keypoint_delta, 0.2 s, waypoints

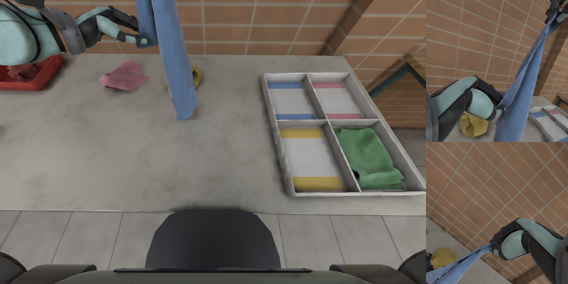R -83 -2 353, -6 94 35, 8 -34 94, 0, tips 12 38 102, 18 48 105, 4 46 104. L -147 174 343, 88 46 9, 5 10 -99, 3, tips 13 -32 103, 18 -47 104, 4 -50 105. Base. Head 0 49. Camera 446, 0 89 46, 100 0 0

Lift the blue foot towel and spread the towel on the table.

R500500500t502512495i499490495m499498499 L497506500501500495501499504t500503501i500498501m500500501 B500500500
